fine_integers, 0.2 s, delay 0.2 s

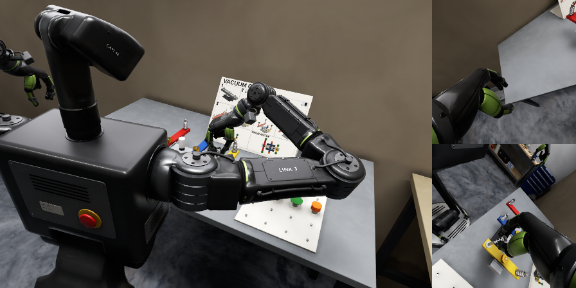R 348 -201 187, 0 0 -100, -5 100 0, 10, tips 16 35 123, 23 58 125, 7 61 125, -10 43 56, -22 42 51. L 328 421 266, 0 0 -100, -100 0 0, 42, tips 15 -19 124, 23 -76 125, 6 -76 125, -10 -40 66, -21 -39 59. Base. Camera -358 -343 660, 83 18 -53, 25 -97 6
34803,-20101,18711,766,-31394,-37,964,1552,3504,12350,2342,5848,12487,654,6090,12468,-988,4340,5569,-2188,4183,5054,32826,42132,26591,-22250,22179,4,4218,1507,-1856,12436,2330,-7579,12530,606,-7568,12520,-984,-4022,6570,-2115,-3871,5934,0,0,0

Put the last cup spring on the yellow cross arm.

34472,-20398,17876,765,-31390,-26,0,1452,4204,12150,2256,5598,12345,632,5615,12285,-998,4363,5550,-2151,4184,5052,32823,42123,26596,-22252,22179,7,4257,1496,-1867,12436,2327,-7583,12528,609,-7564,12523,-988,-4025,6587,-2161,-3870,5933,5,9,0
